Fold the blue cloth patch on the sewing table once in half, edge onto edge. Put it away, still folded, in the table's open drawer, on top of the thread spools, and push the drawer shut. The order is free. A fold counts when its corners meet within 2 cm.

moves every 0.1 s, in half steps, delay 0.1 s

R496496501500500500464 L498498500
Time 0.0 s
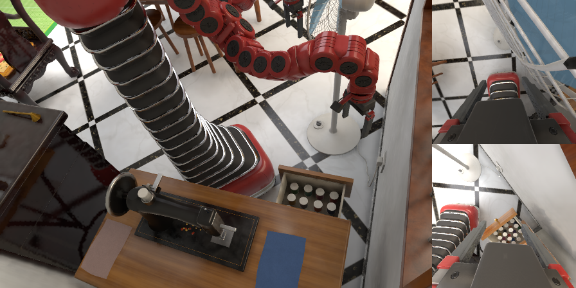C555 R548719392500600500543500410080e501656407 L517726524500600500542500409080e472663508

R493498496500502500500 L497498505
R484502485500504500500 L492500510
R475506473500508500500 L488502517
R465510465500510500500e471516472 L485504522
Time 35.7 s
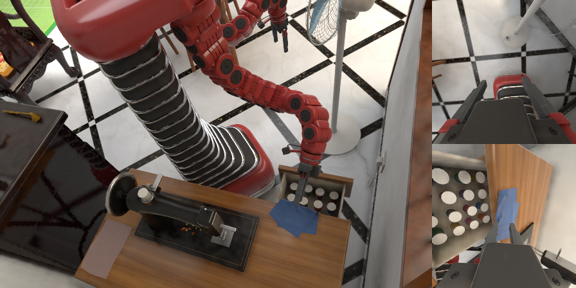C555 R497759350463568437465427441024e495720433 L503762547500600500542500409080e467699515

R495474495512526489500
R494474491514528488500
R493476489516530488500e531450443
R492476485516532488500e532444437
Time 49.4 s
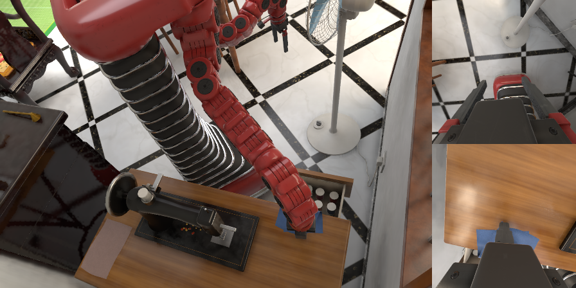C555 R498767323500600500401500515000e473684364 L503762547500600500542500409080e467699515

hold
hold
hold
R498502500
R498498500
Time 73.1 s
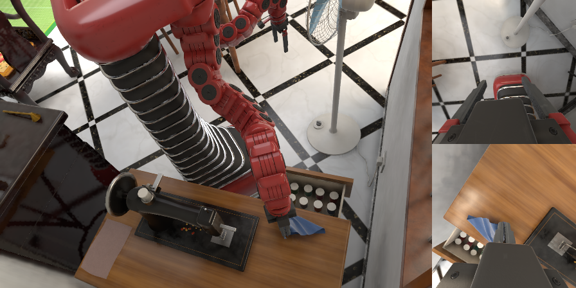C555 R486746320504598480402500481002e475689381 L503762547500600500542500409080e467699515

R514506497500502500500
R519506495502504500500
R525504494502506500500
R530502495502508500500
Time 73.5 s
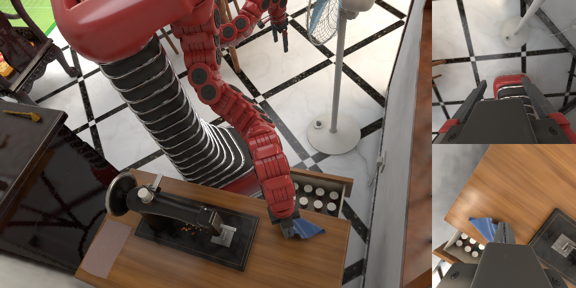C555 R489747319503598481402500483002e475689379 L503762547500600500542500409080e467699515

R530502497502508500500
R532506503502508500500
R528510505504508499500
R526510506504508499500
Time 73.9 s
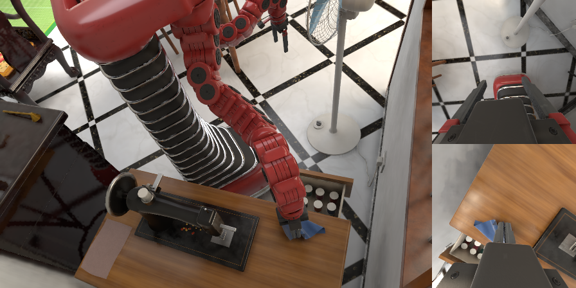C555 R494748319502598482401499487002e476688377 L503762547500600500542500409080e467699515

R524510504504508499500
R524510506504508499500
R524512506504508499500
R522512507504508499500
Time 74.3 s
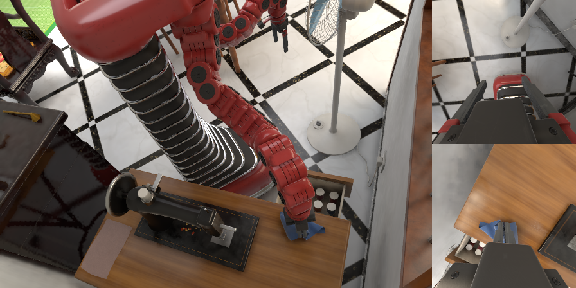C555 R498751320501599484400500492002e477687375 L503762547500600500542500409080e467699515

R518514506506508499500e498486482
R516514506506506499500e497486480
R514512505506506499500
R511510503504504499500
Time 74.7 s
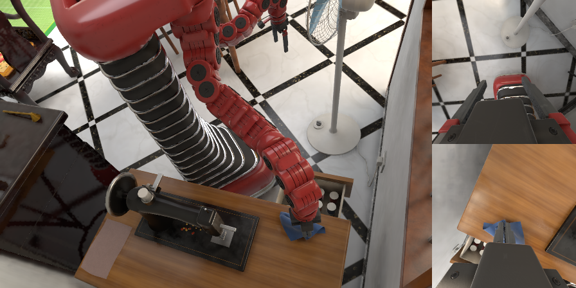C555 R501753320500599487400500496002e477685373 L503762547500600500542500409080e467699515

R510510506504504499500
R507508504
R503502503502502500500
hold
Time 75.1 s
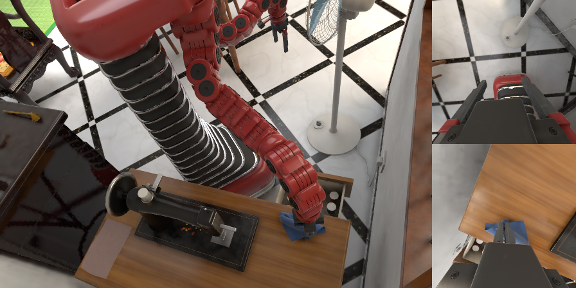C555 R503755321500599489400500498002e478684371 L503762547500600500542500409080e467699515

hold
hold
R498494500
R494492499
R489488499498500499500
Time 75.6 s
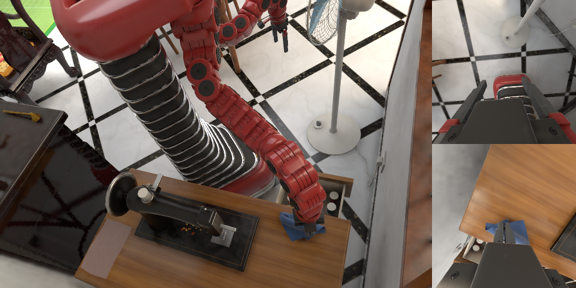C555 R503755321500599490400500498002e478684371 L503762547500600500542500409080e467699515

R487486499
R485486499496498499500
R484486500
R482486500496496501500
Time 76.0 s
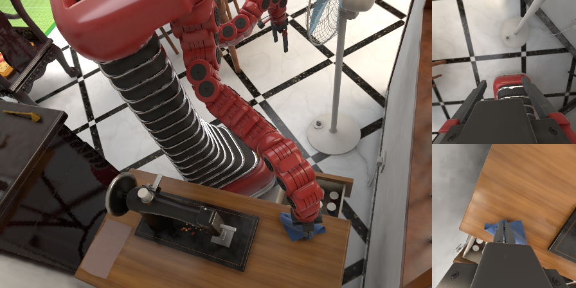C555 R501753321501599488400501497002e477685373 L503762547500600500542500409080e467699515

R481482498
R481480497496496501500
R481478497496498501500
R477480497496498501500
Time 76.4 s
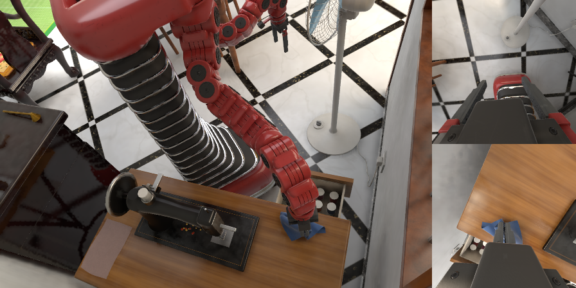C555 R499751320501599486400500495002e477686374 L503762547500600500542500409080e467699515

R475480498496498499500
R468478497494498499500
R467476498494496499500e493500514
R465476500
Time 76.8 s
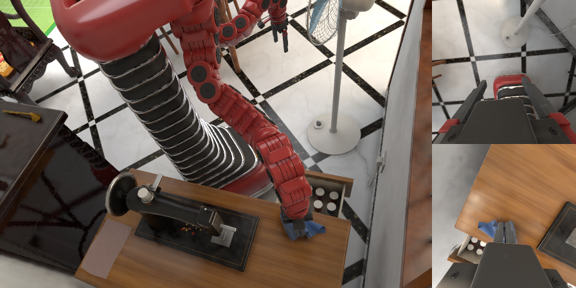C555 R494747320501598483400500494002e477687378 L503762547500600500542500409080e467699515

R467476500496496501500
R469480501496496501500
R473484507496496499500
R475490514496500501500
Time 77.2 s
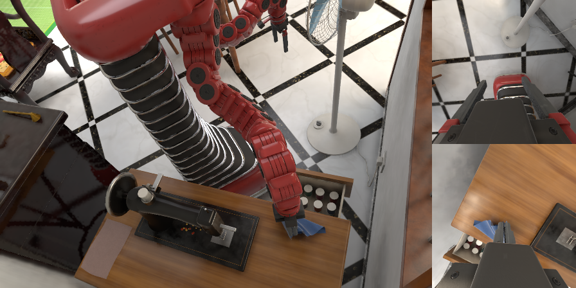C555 R490744320502598480400500491002e476686380 L503762547500600500542500409080e467699515

R477492522498504500500
R480494528498506500500
R483500531500506500500
R491510531500508500500
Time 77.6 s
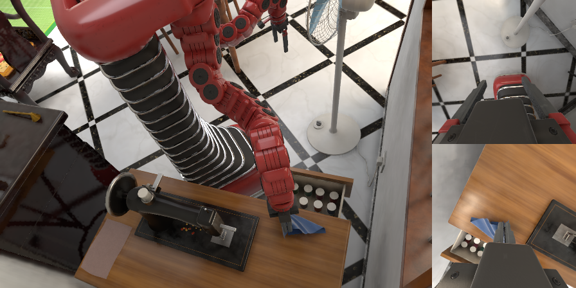C555 R486743323502598479400501494002e479688385 L503762547500600500542500409080e467699515

R499518529500508502500
R507522527500508502500
R510522524500508502500
R514518525
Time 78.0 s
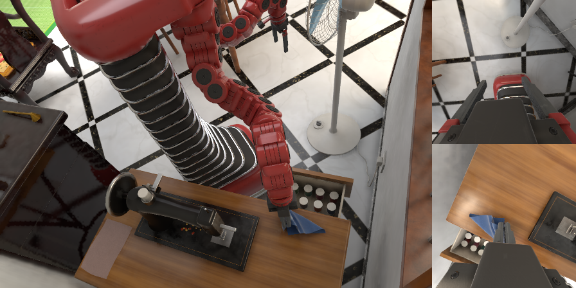C555 R487747328501598479400500498002e482691390 L503762547500600500542500409080e467699515

R516514525500506500500
R520510524500504500500
R519510520500504500500
R520510516502504500500
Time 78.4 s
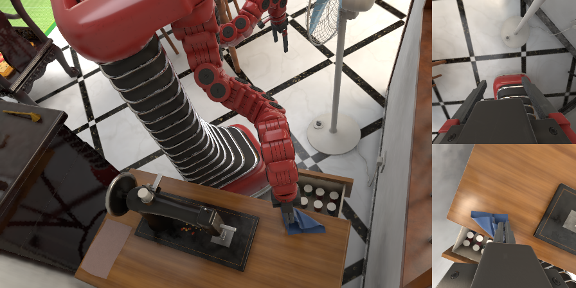C555 R490749332500598479400500501002e485693393 L503762547500600500542500409080e467699515

R519510512
R519510510504504499500
R518510508
R516510506
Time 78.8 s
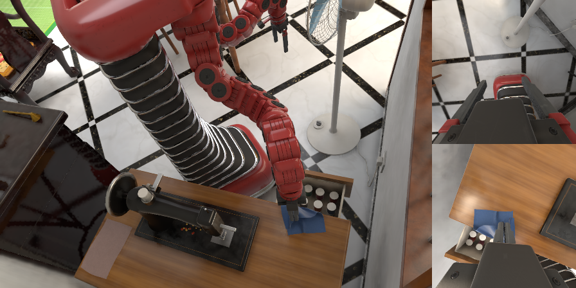C555 R494751333499598481400500503002e486694394 L503762547500600500542500409080e467699515

R514510505502502500500
R513508503502504500500
R511508503
R511506501502502500500
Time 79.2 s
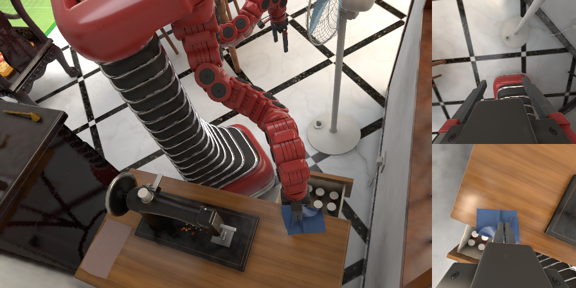C555 R496753334499598482400500504002e487694394 L503762547500600500542500409080e467699515

R509506502
R505502503
hold
R499498502
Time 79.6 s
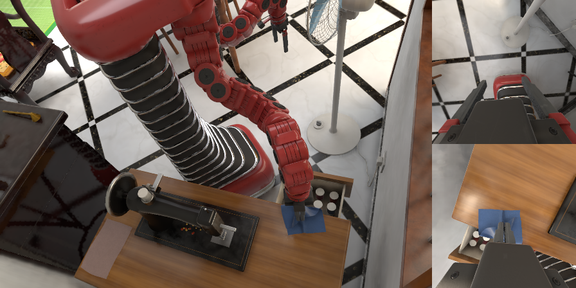C555 R498754334499598482400500504002e487694393 L503762547500600500542500409080e467699515

hold
hold
R500498498502500500500
R503500497
R506500492504498499500
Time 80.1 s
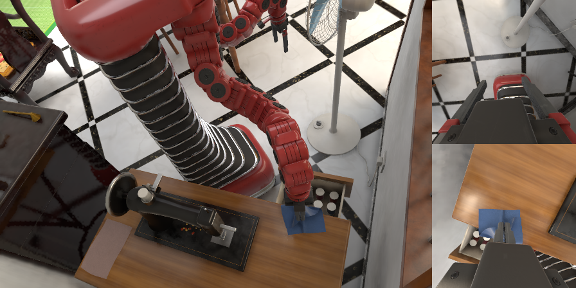C555 R498754334499599483400500504002e486694392 L503762547500600500542500409080e467699515

R508502490
R509504487504496499500
R511506487504494499500e482486469
R513506486504494499500
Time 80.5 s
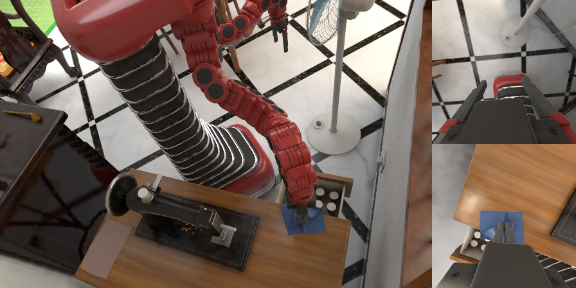C555 R500756332499599485400499502002e485693388 L503762547500600500542500409080e467699515

R513506485506494499500
R515510486506494499500
R513510486506494499500
R516510488506494499500
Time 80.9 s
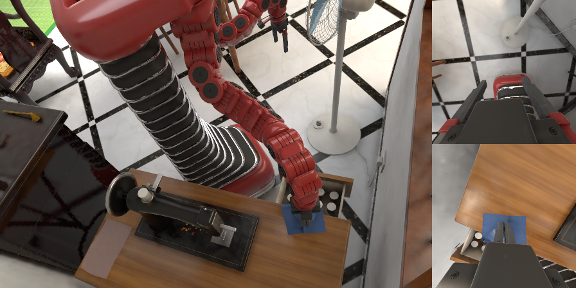C555 R502758330499599488400499499002e481690382 L503762547500600500542500409080e467699515

R513510486505496497500
R512514489506496499500
R511512487506496499500
R510512491506496499500
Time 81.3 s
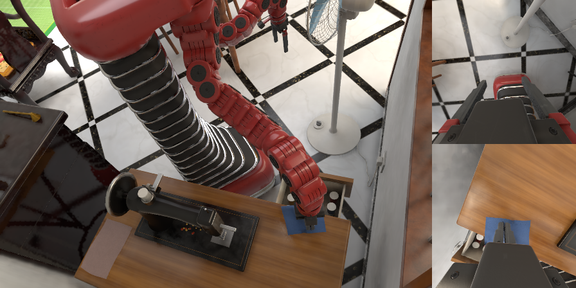C555 R505760328499600492400499496002e479688375 L503762547500600500542500409080e467699515

R507508488504496499500
R506508492504496499500
R504506493503498497500
hold
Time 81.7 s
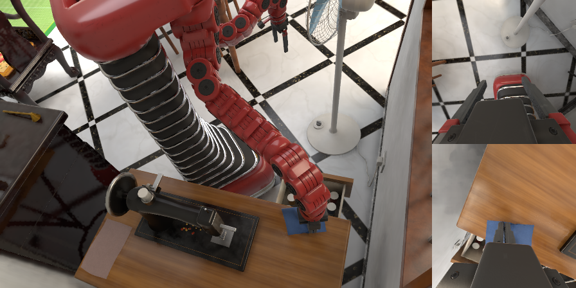C555 R506762326500600494400499494002e479684370 L503762547500600500542500409080e467699515

hold
hold
R498498500
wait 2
R500498502
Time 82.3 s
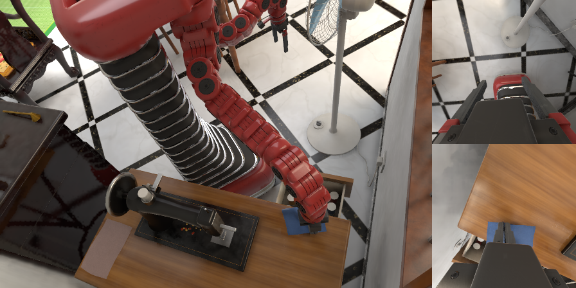C555 R507763325501600495400500495002e478684369 L503762547500600500542500409080e467699515

R500500502
R502504501
R504506501502500501500
R506508501
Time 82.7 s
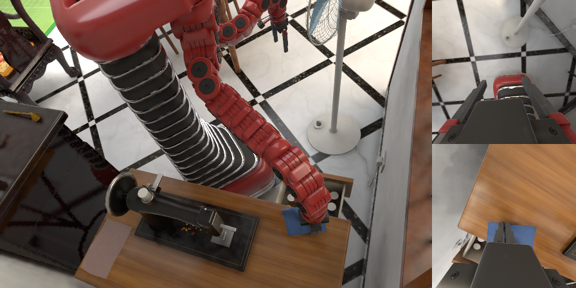C555 R507764326501600495400500495002e479684369 L503762547500600500542500409080e467699515

R506506501
R504506499
R504502501
hold
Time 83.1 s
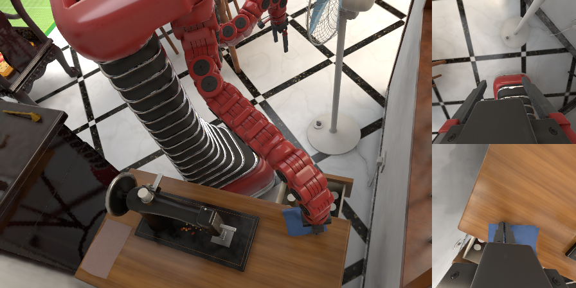C555 R509765325500600496400500494002e480682367 L503762547500600500542500409080e467699515

hold
R498498500
R498498500
hold
hold
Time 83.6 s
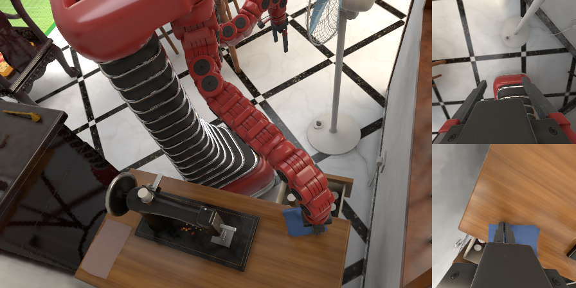C555 R509765325500600496400500495002e481682367 L503762547500600500542500409080e467699515

R499498502502500500540
R496498501502500500540
R496498501502500500540
R499498502500500500540
R499496502500500500530
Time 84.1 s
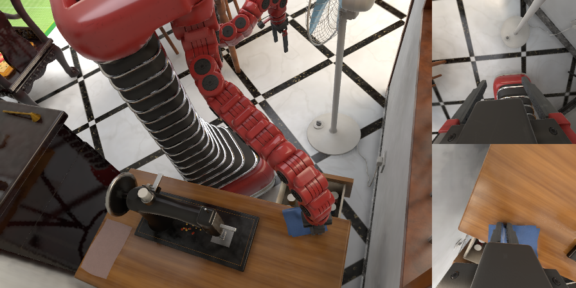C555 R509765325500600497400500495025e481682366 L503762547500600500542500409080e467699515

hold
hold
hold
hold
hold
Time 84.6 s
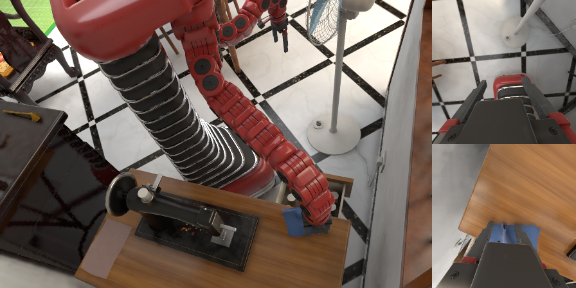C555 R509765325500600497400500495048e481682366 L503762547500600500542500409080e467699515

R496494501500498500500
R496492499498494500500
R495488495498492499500
R492486494498490499500
R489486490498490499500
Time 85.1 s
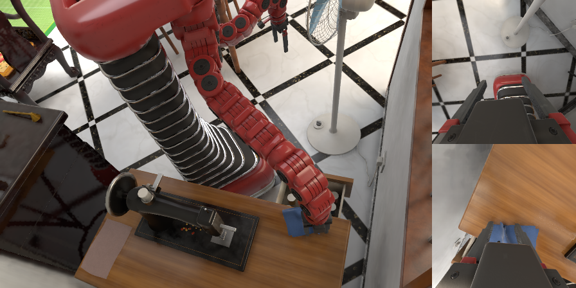C555 R508764325500600496400500491048e480681366 L503762547500600500542500409080e467699515

R487488491498488499500
R485490491498486499500
R482494492498484500500
R479496491498482500500e481488490
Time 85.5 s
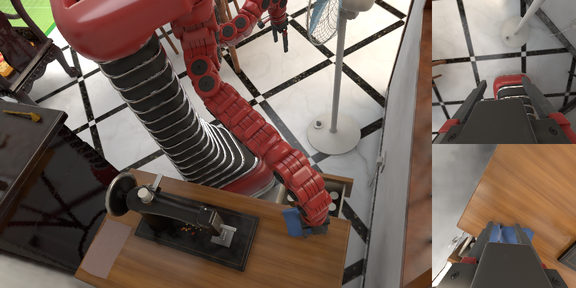C555 R507763323501600494401500484048e478681366 L503762547500600500542500409080e467699515

R477498491498482500500e479488491
R482498494498484499500e482490492
R490496494e491494496
R495504495498494499500e497500497
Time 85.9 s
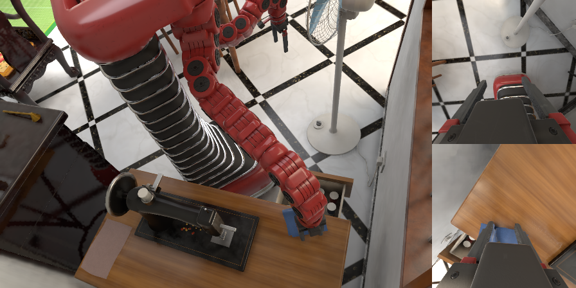C555 R504763322502600494403500475048e475679365 L503762547500600500542500409080e467699515

R498512499
R498516499
R496516501
R496516501
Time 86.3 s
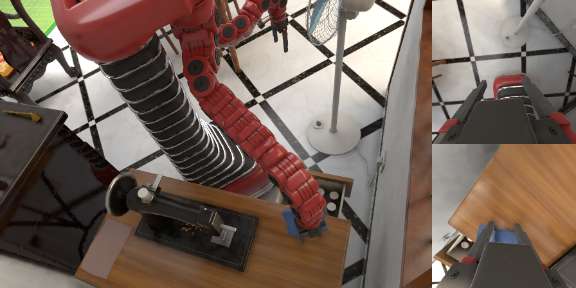C555 R504765321502600493404500474048e475680364 L503762547500600500542500409080e467699515

R497514503
hold
hold
hold
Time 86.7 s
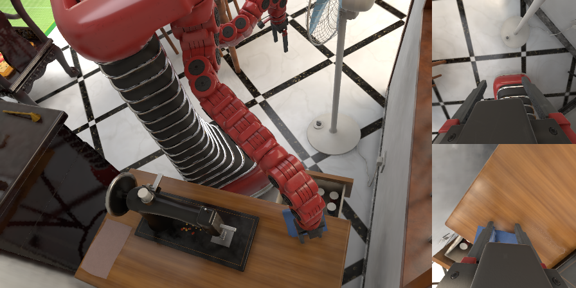C555 R504767321502600493404500474048e475681364 L503762547500600500542500409080e467699515

R500504502
R502504501
R504504501
R507504502
R509504502
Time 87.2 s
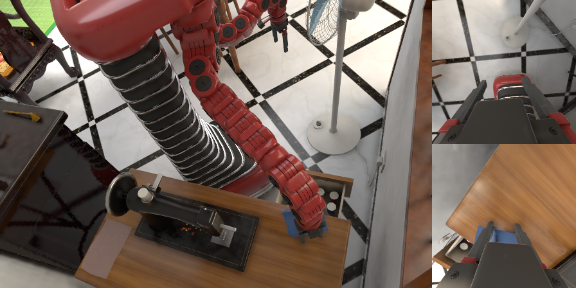C555 R504767321502600493404500474048e476681364 L503762547500600500542500409080e467699515

R513504503
R515504502
R516504504
R514504505
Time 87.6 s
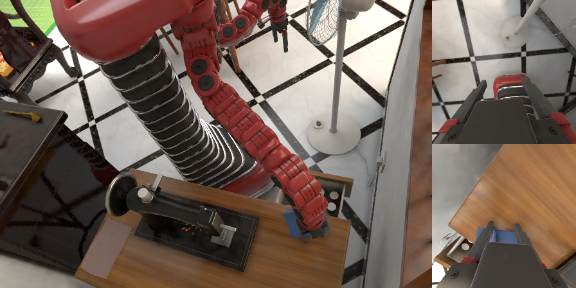C555 R506767321502600493404500474048e478681364 L503762547500600500542500409080e467699515

R514504505
R514504505
R511504503
R509502504
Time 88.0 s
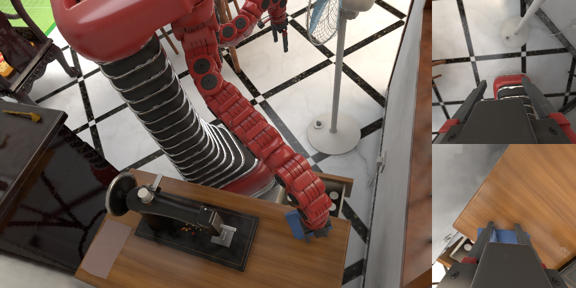C555 R508767322502600493404500474048e480681364 L503762547500600500542500409080e467699515

hold
hold
hold
hold
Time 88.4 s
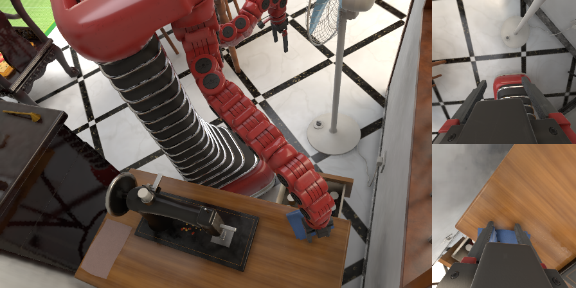C555 R510767322502600493404500474048e481681364 L503762547500600500542500409080e467699515

R499500502
R499496502
R499490502
R499486502
R499484502
R497486503500504500500
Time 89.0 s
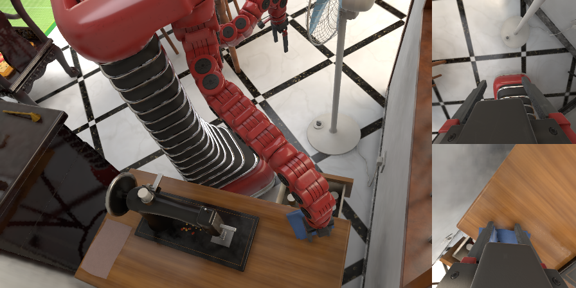C555 R510765322502600493404500474048e481680365 L503762547500600500542500409080e467699515

R497490503500506500500
R497494505500510500500
R499496506500512500500
R498496507500514500500
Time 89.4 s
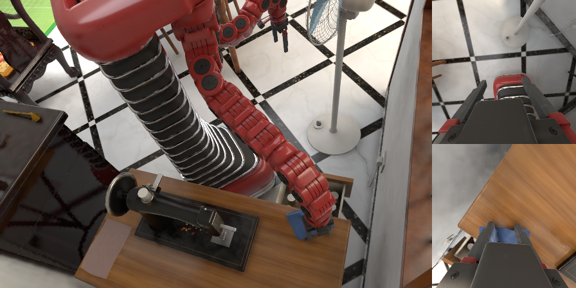C555 R510765322501600493402500478048e481681366 L503762547500600500542500409080e467699515

R497500505500512500500
R495504505
R497508505
R497510503
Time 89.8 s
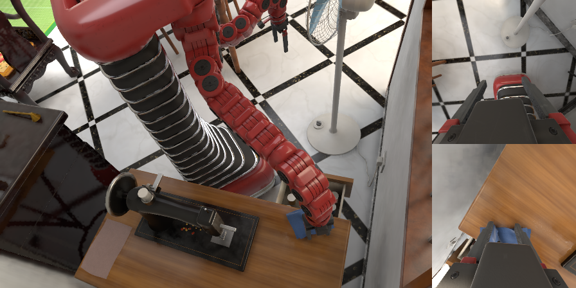C555 R510765323501600493401500483048e481683366 L503762547500600500542500409080e467699515

R499512502
R499510502
R499506502
hold
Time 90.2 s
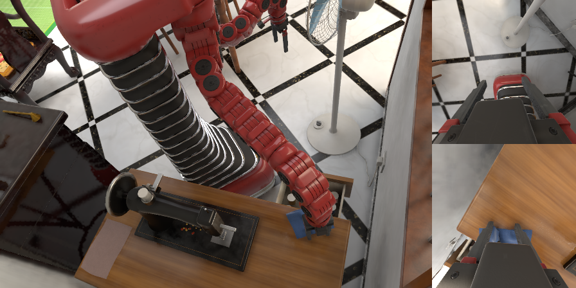C555 R510767323501600493401500483048e481683366 L503762547500600500542500409080e467699515

hold
R499500502
R499496502
R498490500
R496484501e496490499
R496478501e496488499
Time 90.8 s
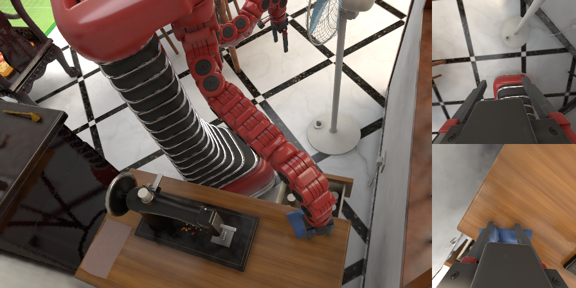C555 R510766323501600493401500483048e481683366 L503762547500600500542500409080e467699515

R497476503
R496478501
R499484502
R499488502500506500500
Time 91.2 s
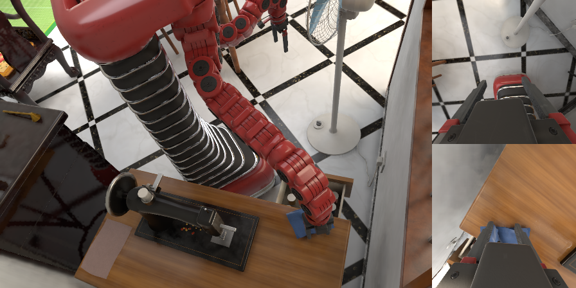C555 R510763323501600493401500483048e480681367 L503762547500600500542500409080e467699515

R497492503500510500500
R495494503499516502500
R493496504499518502500
R495496503499518502500
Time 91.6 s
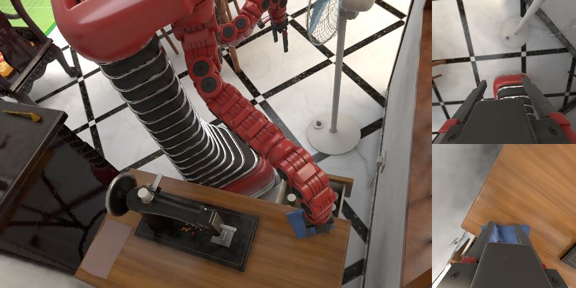C555 R510762323500600493401499489048e481682368 L503762547500600500542500409080e467699515

R493498504499516502500
R495500503499512502500
R497504503
R498510500
